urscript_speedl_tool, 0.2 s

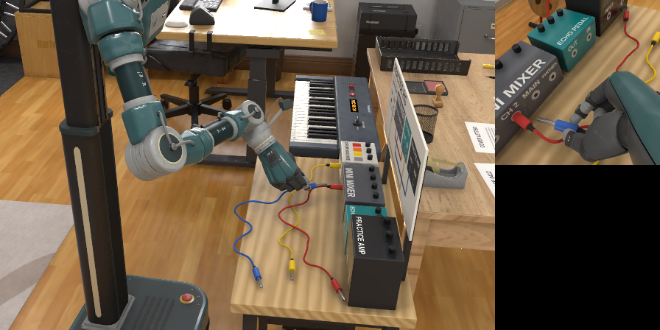R 161 775 1296, 61 75 26, 22 15 -96, 1, tips 17 36 124, 16 58 125, 7 45 63, -10 43 57, -22 41 52. Base. Camera 832, 1 49 87, 100 -2 0

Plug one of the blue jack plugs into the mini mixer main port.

speedl(in_tool([0.017, 0.050, 0.042, -0.36, 0.10, 0.56]), a=5)
rq_move(255)
set_thumb([0.000, 0.005, -0.001])
set_index([0.000, 0.000, 0.000])
set_middle([0.000, 0.000, 0.000])
set_ring([0.000, 0.000, 0.000])
set_little([0.000, 0.000, 0.000])
set_base([0.000, 0.000, 0.00])
